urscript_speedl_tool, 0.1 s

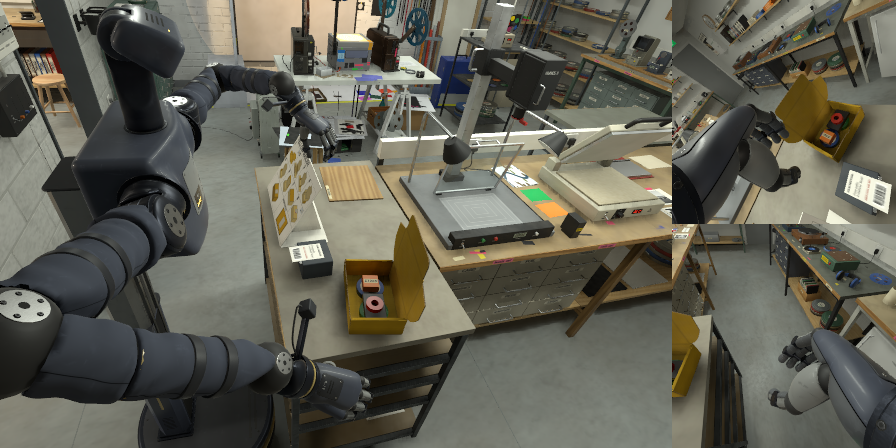R 68 678 363, 13 86 50, 94 5 -33, 40, tips 15 20 124, 21 75 125, 4 74 125, -12 75 121, -27 77 109. L -14 549 991, 15 99 -8, -86 17 48, 44, tips 15 -17 124, 21 -76 125, 4 -76 125, -13 -76 121, -28 -79 110. Base. Camera 1860, 5 63 77, 100 -8 0

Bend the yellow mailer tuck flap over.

speedl(in_tool([0.158, 0.060, 0.117, -0.09, 0.33, 0.00]), a=5) # right
rq_move(149) # right
set_thumb([0.000, 0.000, 0.000]) # right
set_index([0.000, 0.000, 0.000]) # right
set_middle([0.000, 0.000, 0.000]) # right
set_ring([0.000, 0.000, 0.000]) # right
set_little([0.000, 0.000, 0.000]) # right
speedl(in_tool([0.000, 0.000, 0.000, 0.00, 0.00, 0.00]), a=5) # left
rq_move(140) # left
set_thumb([0.000, 0.000, 0.000]) # left
set_index([0.000, 0.000, 0.000]) # left
set_middle([0.000, 0.000, 0.000]) # left
set_ring([0.000, 0.000, 0.000]) # left
set_little([0.000, 0.000, 0.000]) # left
set_base([0.000, 0.000, 0.00])
